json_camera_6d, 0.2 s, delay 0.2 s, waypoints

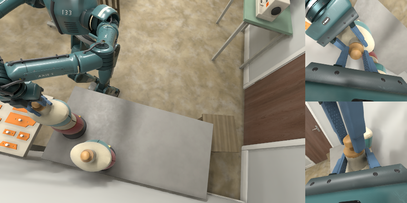R -440 27 647, 78 62 12, -54 76 -36, 48. L -438 7 605, -15 35 93, 98 -5 17, 38. Base. Camera 1835, 15 -34 -93
{"right": {"position": [-0.440, 0.027, 0.647], "rotation": [0.317, -0.216, -0.923, -0.543, 0.757, -0.363], "gripper": 0.048}, "left": {"position": [-0.438, 0.007, 0.605], "rotation": [-0.109, -0.937, 0.333, 0.983, -0.053, 0.174], "gripper": 0.038}, "base": [0.000, 0.000, 0.000]}

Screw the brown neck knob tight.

{"right": {"position": [-0.440, 0.027, 0.646], "rotation": [0.317, -0.219, -0.923, -0.541, 0.757, -0.366], "gripper": 0.038}, "left": {"position": [-0.438, 0.008, 0.604], "rotation": [-0.553, -0.806, 0.211, 0.820, -0.482, 0.308], "gripper": 0.038}, "base": [0.000, 0.000, 0.000]}
